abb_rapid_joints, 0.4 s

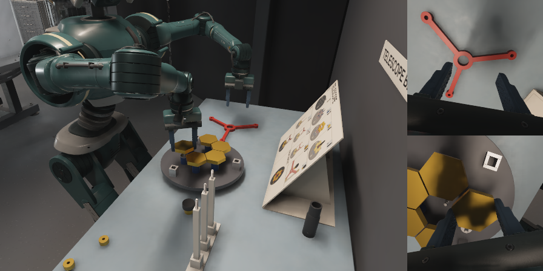R joints 103 20 -113 124 -91 69 -18, 310 -42 899, 2 -1 -100, -86 -50 -2, 57. L joints 101 69 -111 115 -91 79 -35, 397 319 911, 0 0 -100, 98 18 0, 69. Torso joints 386. Base. Camera 622 -753 1382, -28 82 -50, 94 33 1
T_ROB_R: MoveAbsJ [102.7,19.9,-112.7,124.0,-91.5,69.1,-18.0], vmax, fine, tool0;
T_ROB_R: g_MoveTo 57.0;
T_ROB_L: MoveAbsJ [100.9,69.5,-110.7,114.8,-90.7,78.9,-34.9], vmax, fine, tool0;
T_ROB_L: g_MoveTo 69.0;
Set_torso [385.6];
Set_base [0.0,0.0,0.0];

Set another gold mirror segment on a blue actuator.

T_ROB_R: MoveAbsJ [101.7,19.0,-115.0,123.4,-93.5,67.3,-17.3], vmax, fine, tool0;
T_ROB_R: g_MoveTo 47.0;
T_ROB_L: MoveAbsJ [101.1,69.5,-110.6,114.8,-90.5,79.1,-35.0], vmax, fine, tool0;
Set_torso [383.7];
Set_base [0.0,0.1,0.0];
